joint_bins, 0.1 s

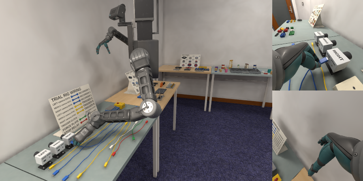R joints 111 89 -73 130 -90 91 -140, 396 -350 550, 0 0 -100, 100 0 0, 96, tips 15 -12 123, 21 106 124, 4 106 125, -13 107 122. L joints -19 40 -11 107 -11 -52 116, 460 403 49, 50 -24 -83, -42 -91 1, 0, tips 14 -40 124, 16 -56 127, 7 -44 68, -10 -40 60. Torso joints 495. Base. Camera 25 1303 681, 4 -95 -30, -100 -3 -4

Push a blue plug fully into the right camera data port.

128 128 128 128 128 128 128 255 128 128 128 128 128 128 128 128 128 128 128 128 126 129 129 129 129 128 128 0 128 128 128 128 128 128 128 128 127 128 128 128 128 128 128 128
